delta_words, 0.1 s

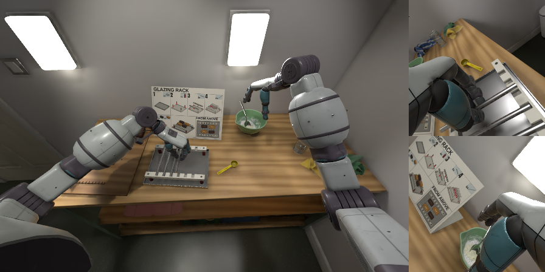R 239 445 598, 0 100 0, -43 0 90, 119, tips 21 -14 152, 30 130 154, 6 130 155. L -123 621 449, 0 100 -1, -100 0 6, 4, tips 21 -46 153, 33 -70 154, 9 -70 155. Base. Camera 725, 0 73 68, 100 0 0

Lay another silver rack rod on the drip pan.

R left 1 up 1 near 1 tipaway 0t500500500i500500500m500500500 L right 6 down 5 near 1 tipaway 0 close 4t502480492i498510496m499511495 B500500500
